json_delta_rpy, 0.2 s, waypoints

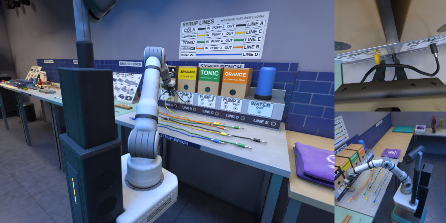R 646 359 137, 51 2 -86, 4 -100 0, 22. Base. Camera -331 -458 348, 72 64 -27, 67 -74 4

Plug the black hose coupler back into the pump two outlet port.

{"arm": {"position": {"x": -7.2, "y": -54.2, "z": 0.6}, "rotation": {"roll": -0.1, "pitch": 0.3, "yaw": -9.4}}, "base": {"forward": -0.1, "left": 0.0, "turn_left": 0.0}}
